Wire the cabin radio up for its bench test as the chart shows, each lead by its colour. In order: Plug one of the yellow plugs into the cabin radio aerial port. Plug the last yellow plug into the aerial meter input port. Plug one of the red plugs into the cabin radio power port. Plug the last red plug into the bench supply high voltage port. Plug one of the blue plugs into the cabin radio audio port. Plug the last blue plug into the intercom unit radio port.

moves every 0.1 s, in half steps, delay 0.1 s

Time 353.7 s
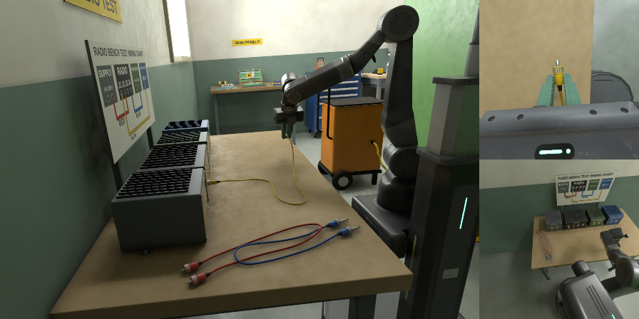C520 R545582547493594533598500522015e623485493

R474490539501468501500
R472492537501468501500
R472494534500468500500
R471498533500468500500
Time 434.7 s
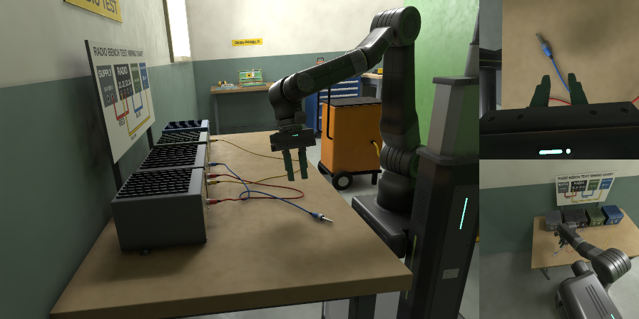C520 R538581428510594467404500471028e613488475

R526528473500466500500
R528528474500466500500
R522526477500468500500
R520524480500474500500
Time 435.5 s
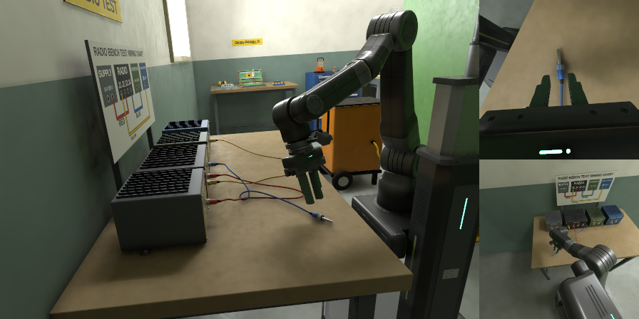C520 R547592418523594475425501434028e608491467

hold
hold
R500500503
R501504501499498501500
R500508500
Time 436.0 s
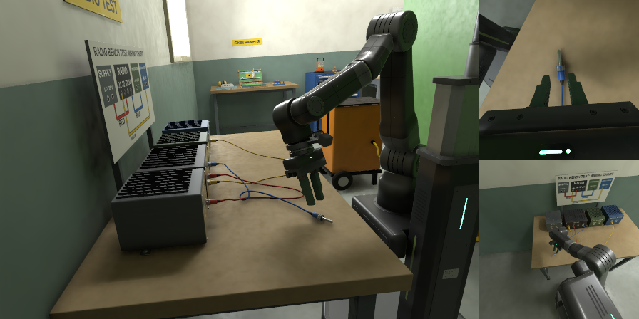C520 R547592418523594475425501434028e608491466

R500508500
R500508500
R503510500
R503510500
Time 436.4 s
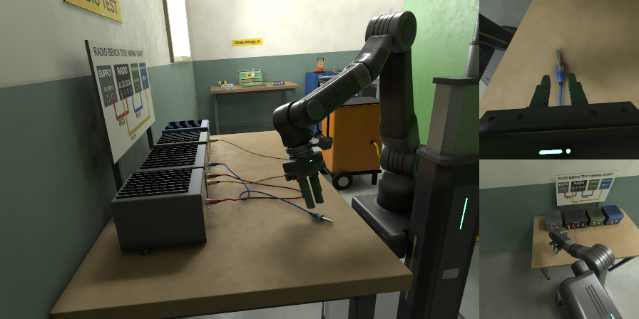C520 R547595418523594474425500434028e607492466

R501510501
R501510501
R501510501
R501510501
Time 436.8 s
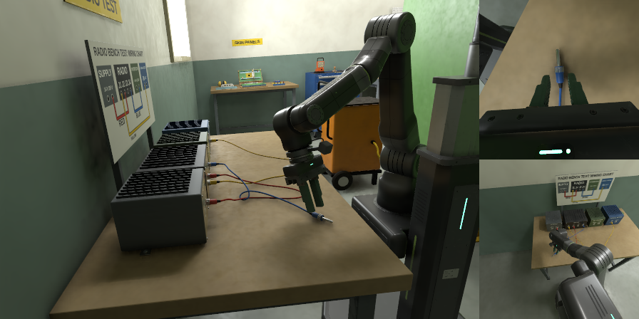C520 R547597417523594474425500434028e606492465

R501510501
R501510501
R503508503
R503508503
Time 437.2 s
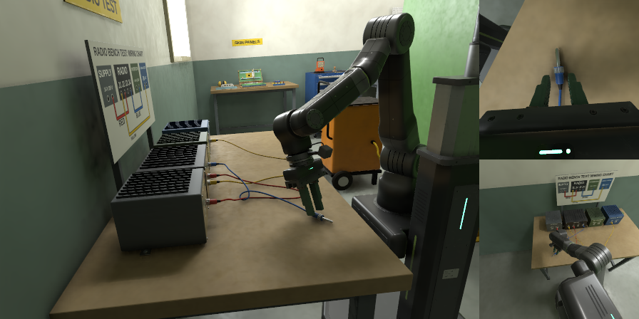C520 R547600417523594475425500434028e605493464

R501506501
R501506501
hold
R501502501
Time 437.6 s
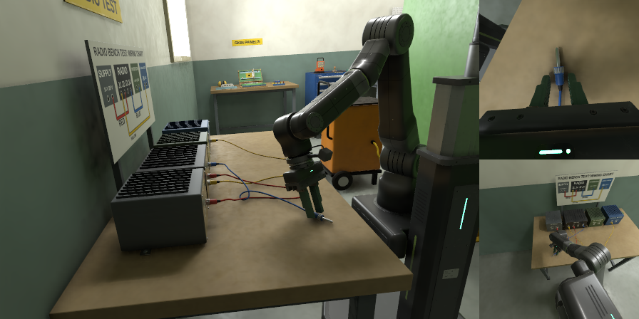C520 R547601417523594474425500434028e604493464

R501502501
hold
hold
R501500501
R501500501499500501472
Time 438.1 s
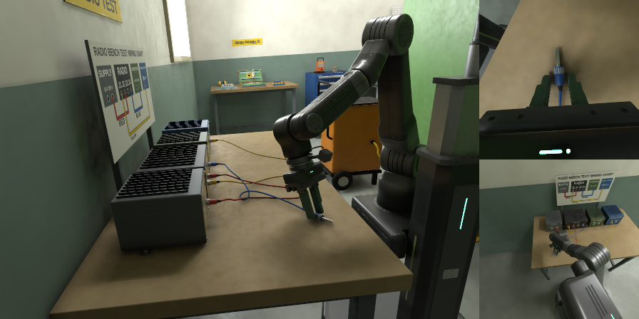C520 R547602417523594474425500434028e604493463

hold
R503498503500500500500
hold
hold
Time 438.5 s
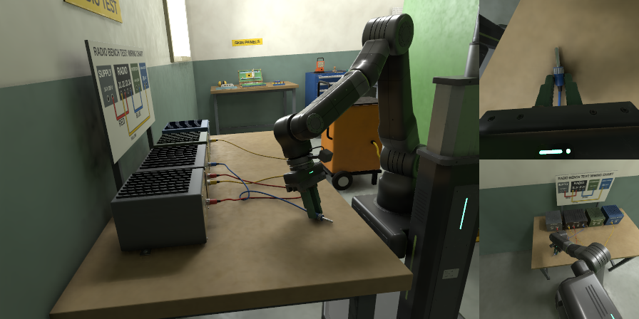C520 R547602417523594474425500434015e604493464

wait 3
R500490503500502500500
R499478504
R499466507500504500500
R497456509500508500500
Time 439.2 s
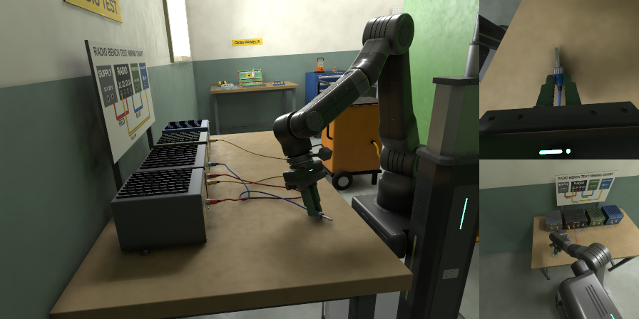C520 R547600418522594474425500434015e605493464

R496446513500512500500
R496440516500516500500
R495444520500524500500
R492450523500530500500
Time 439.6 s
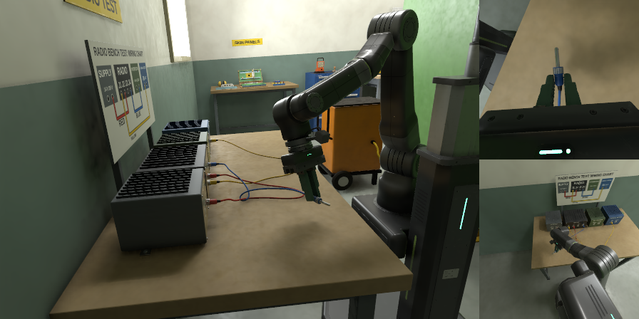C520 R546587420519594472418500443015e612489470

R493460524500534500500
R495466523500534500500
R495470523500534500500
R495474523500534500500
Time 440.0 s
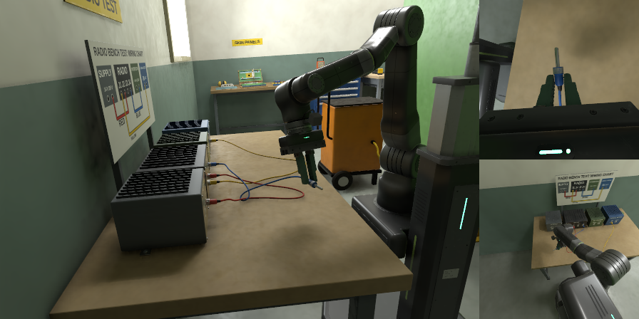C520 R544580424513594468407500462015e616487474

R495476523500532500500
R495478526500532500500
R495480526500534500500
R496482524500534500500
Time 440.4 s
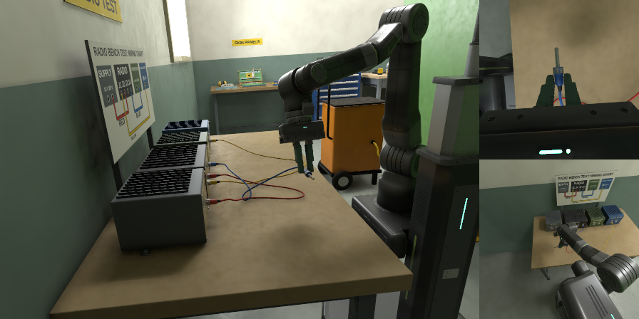C520 R542575429505594466401500486015e621486478

R495486526501534501500
R495488528501534501500
R496488527499534501500
R498488528500532500500
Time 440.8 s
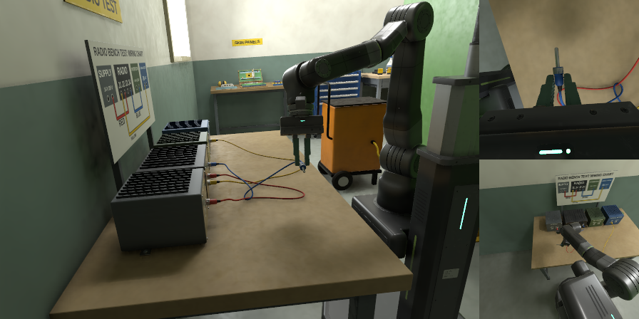C520 R541572434496594467401500512015e627485482

R498490528500532500500
R496492530500534500500
R496492530500534500500
R498494528500534500500
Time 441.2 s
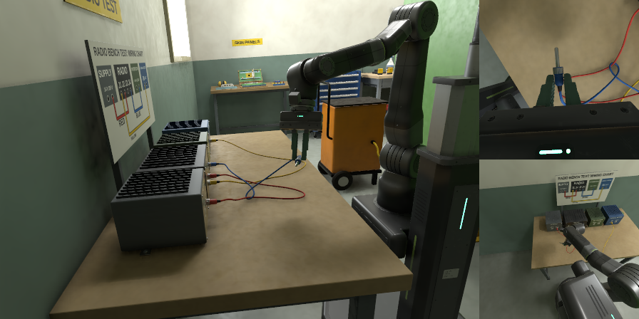C520 R540570440488594468407500537015e631484484

R498494528501534501500
R498494528500534500500
R496494530500534500500
R495496531500534500500
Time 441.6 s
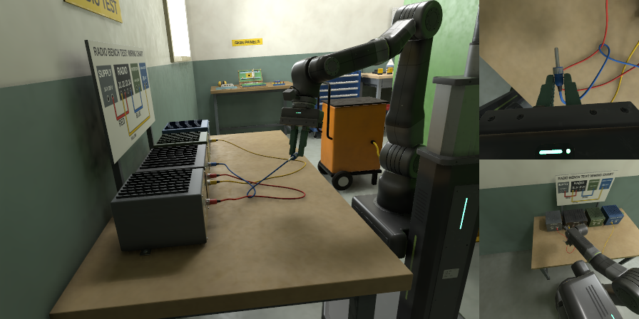C520 R539569446480594473419500559015e635484487

R496496533500532500500
R495496534501532501500
R496496535501534501500
R496498538500534500500
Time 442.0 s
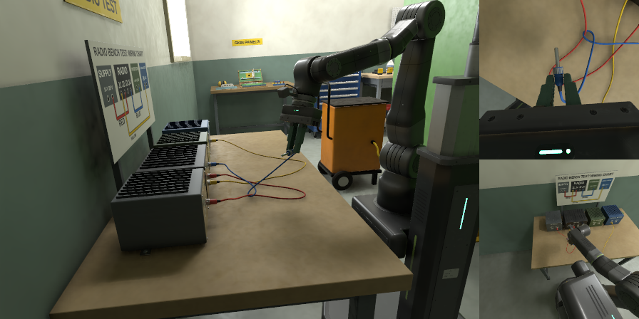C520 R537568453474594478436500577015e638484488

R498498542500534500500
R498496548500534500500
R499498555500530500500
R497500564500526500500
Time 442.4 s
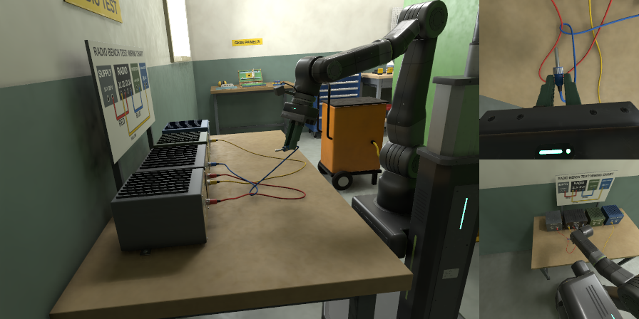C520 R536568463469594487461500592015e641484489

R494504567501522501500
R492506565501520501500
R492508565500516500500
R492508565500514500500
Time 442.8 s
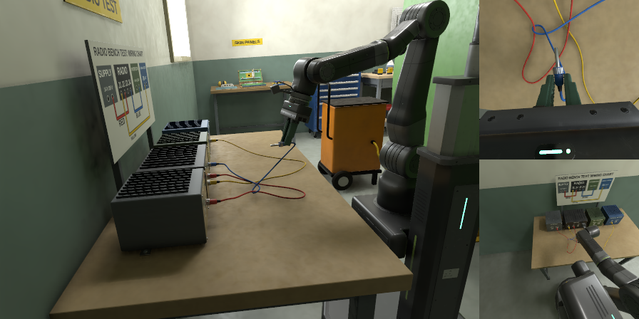C520 R534569477467594492476500597015e641484489

R492508562500512500500
R494510561503510500500
R491510561503508500500
R490510560500508500500
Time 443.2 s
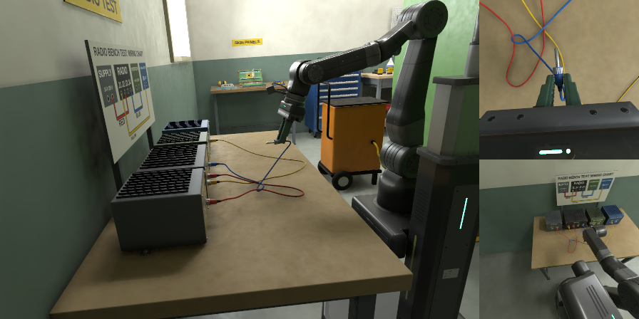C520 R533571489466594494483500599015e639484489

R492510554
R495508548
R496506538501502501500
R496504527
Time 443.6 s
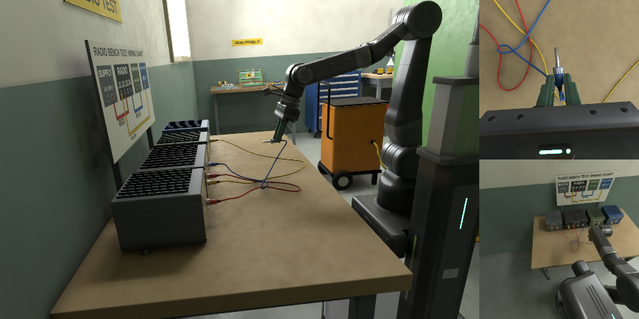C520 R531573500466594495487500599015e635484489

R500502514
hold
hold
hold
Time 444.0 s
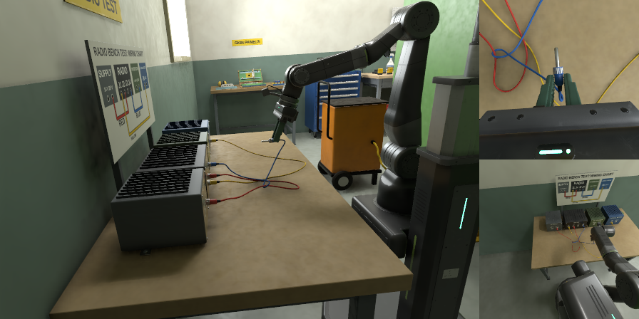C520 R530574504466594496488500599015e634484489

hold
hold
R500500500
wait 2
R503498500
hold
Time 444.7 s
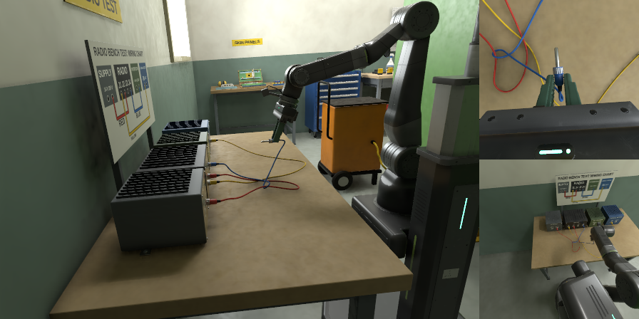C520 R530574503466594496488500599015e634484489

R501500501
R500502508
R500502517
R499504527
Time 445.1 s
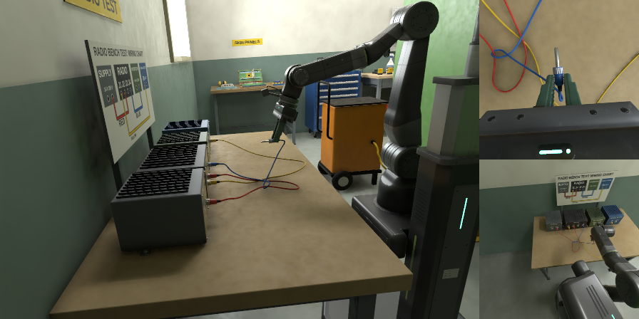C520 R530574505466594496487500599015e634484489

R496506535499502499500
R494506541
R492508545500502500500
R491510547
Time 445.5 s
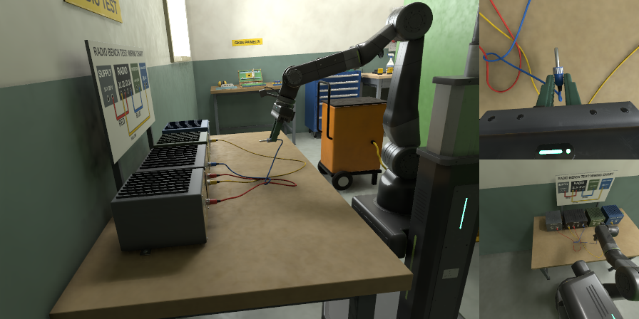C520 R528576512467594495488501599015e631484490

R489510548501502501500
R487510548
R484510545501502499500
R484512543
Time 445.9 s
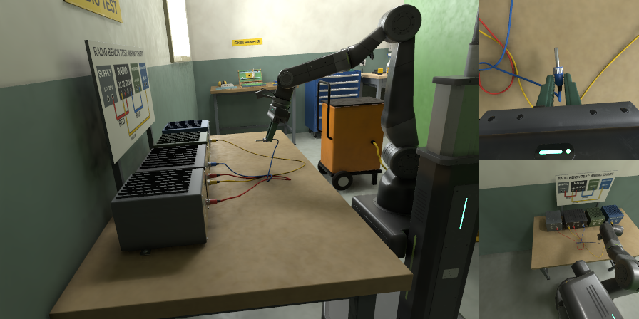C520 R525578522466594496489500599015e625485492

R484512543500502500500
R481512543
R477512541501502501500
R474516539
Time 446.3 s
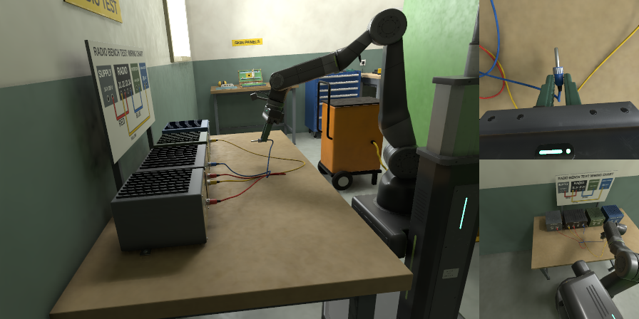C520 R521581531467594496491500600015e617486495

R469514537
R467512534
R465512530
R462512527
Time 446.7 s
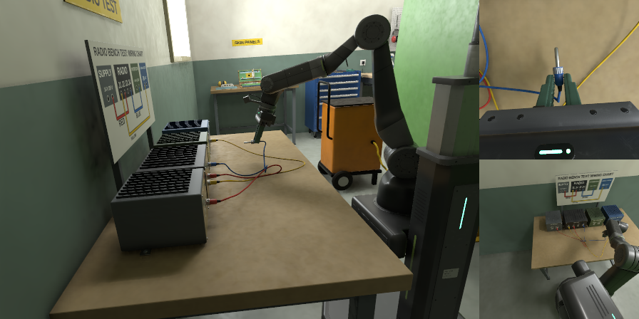C520 R512585540467594497491500600015e606490500

R459512522
R456512516
R456510513
R456510508
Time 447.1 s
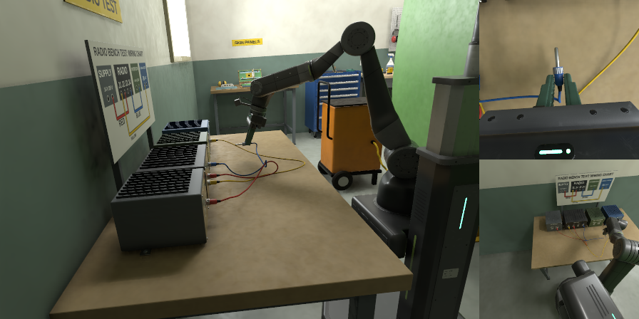C520 R504587543467594497491500600015e599493503

R455510501
R453510496
R453508496
R455506498
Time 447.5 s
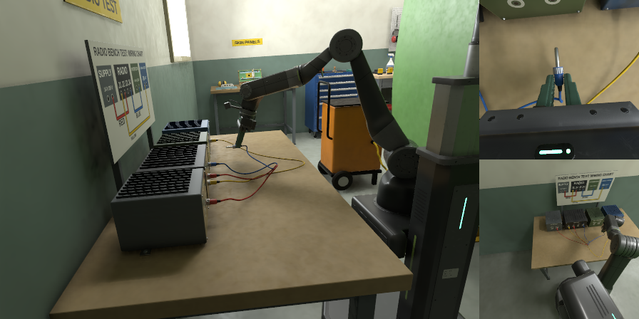C520 R492590544467594497491500600015e588498505

R456506496
R457504495
R465504493
R476502496
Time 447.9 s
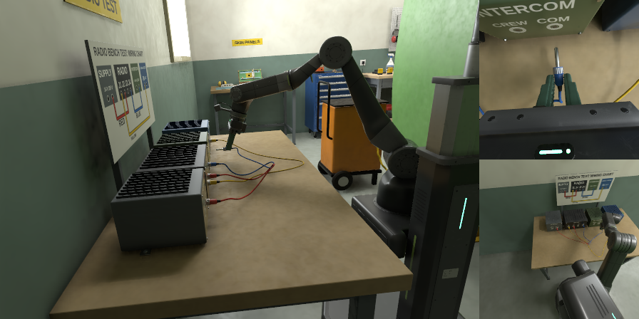C520 R483591543467594497491500600015e581503506

R484500499
R492500500
hold
hold
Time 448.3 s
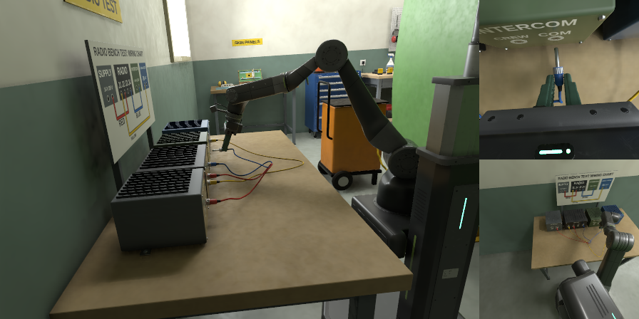C520 R481592542467594497491500600015e579504506

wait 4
R497494500
R494492500
R492494500
R493496499
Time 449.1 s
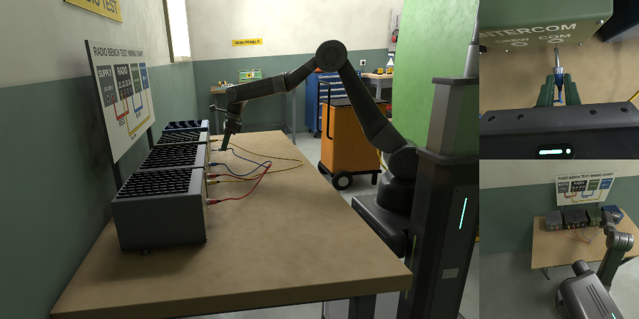C520 R480591542466594497491500600015e579504506

R493498499
R493498499
R496498499
R497498497
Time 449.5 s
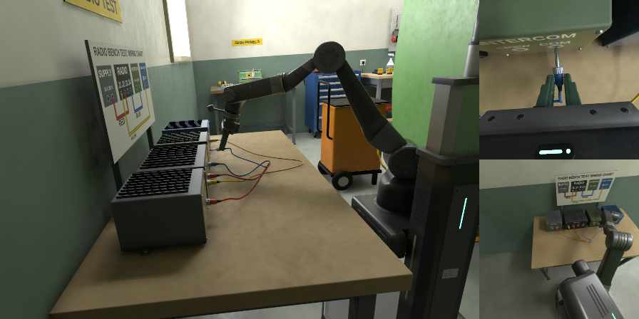C520 R477591542466594497491500600015e577506506

R499498499
R497500500
hold
R499498499
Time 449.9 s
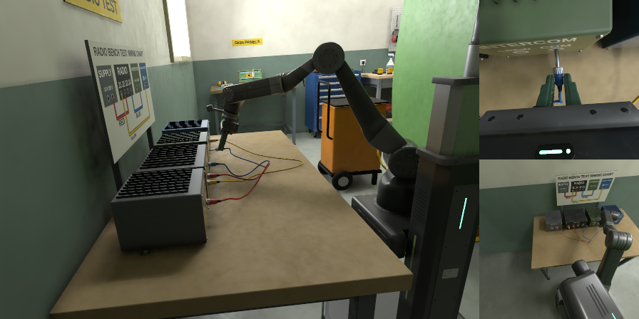C520 R477591542466594497491500600015e576506506

R497498500
R497500500
R497500500
R494500500
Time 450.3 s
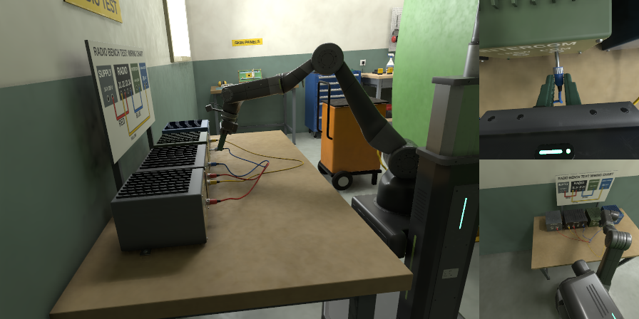C520 R476591542466594497491500600015e576506506

R493500499
R493500499
R493500499
R492500500
